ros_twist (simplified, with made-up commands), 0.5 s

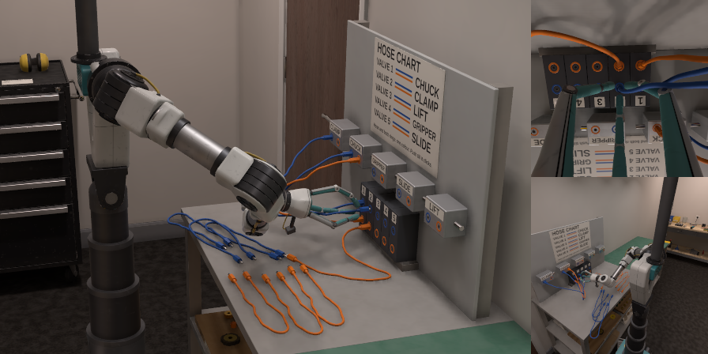R 659 -116 102, 97 0 -25, 13 85 51, 21, tips 0 -17 199, 14 9 200, -15 9 200. Base. Camera -233 -2191 1025, 28 90 -34, 96 -29 1

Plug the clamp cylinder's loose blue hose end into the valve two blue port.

twist: {linear: {x: -0.002, y: 0.000, z: 0.000}, angular: {x: -0.04, y: -0.05, z: 0.00}}
gripper: {position: 0.021}
thumb: {thumb_x: 0.000, thumb_y: 0.000, thumb_z: 0.000}
index: {index_x: 0.000, index_y: -0.001, index_z: -0.002}
middle: {middle_x: 0.000, middle_y: 0.000, middle_z: 0.000}
cmd_vel: {linear: {x: 0.000, y: 0.000}, angular: {z: 0.000}}
